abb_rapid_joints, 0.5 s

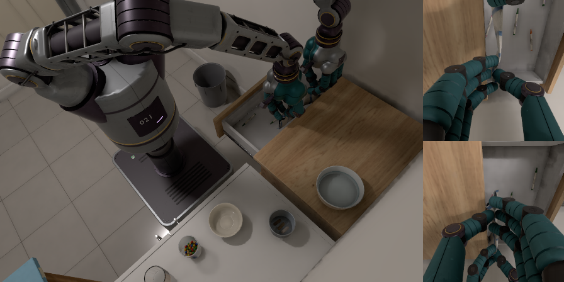R joints -37 76 16 81 -41 42 -103, 503 427 219, -1 10 -100, -100 0 1, 0, tips 0 -13 231, 37 2 232, 0 15 237, -37 -1 231. L joints 47 37 7 104 -39 31 -10, 505 609 215, 0 0 -100, -100 0 0, 0, tips 0 12 232, 37 0 232, 0 -15 237, -37 0 231. Torso joints 179. Camera 924 -135 1220, -46 22 -86, 65 74 -15
T_ROB_R: MoveAbsJ [-36.6,75.9,16.5,80.6,-41.1,42.5,-102.7], vmax, fine, tool0;
T_ROB_R: g_MoveTo 0.0;
T_ROB_R: Set_thumb [0.0,-12.7,231.5];
T_ROB_R: Set_index [36.8,1.9,231.8];
T_ROB_R: Set_middle [0.0,14.6,237.3];
T_ROB_R: Set_ring [-36.8,-1.5,231.4];
T_ROB_L: MoveAbsJ [47.0,36.5,7.1,104.4,-38.6,31.4,-9.9], vmax, fine, tool0;
T_ROB_L: g_MoveTo 0.0;
T_ROB_L: Set_thumb [0.0,12.1,232.1];
T_ROB_L: Set_index [36.8,0.2,231.5];
T_ROB_L: Set_middle [0.0,-15.0,236.9];
T_ROB_L: Set_ring [-36.8,0.4,231.5];
Set_torso [179.4];

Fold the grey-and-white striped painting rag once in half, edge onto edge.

T_ROB_R: MoveAbsJ [-32.5,81.4,17.8,67.9,-40.8,47.8,-111.2], vmax, fine, tool0;
T_ROB_R: g_MoveTo 0.3;
T_ROB_R: Set_thumb [0.0,-1.4,226.2];
T_ROB_R: Set_index [36.9,1.5,231.6];
T_ROB_R: Set_middle [0.0,-0.1,231.4];
T_ROB_R: Set_ring [-36.9,-1.4,231.4];
T_ROB_L: MoveAbsJ [42.6,43.4,7.7,92.8,-36.9,36.5,-9.2], vmax, fine, tool0;
T_ROB_L: Set_thumb [0.0,-1.8,225.8];
T_ROB_L: Set_index [36.9,0.9,231.1];
T_ROB_L: Set_middle [0.0,0.3,231.2];
T_ROB_L: Set_ring [-36.9,0.8,231.1];
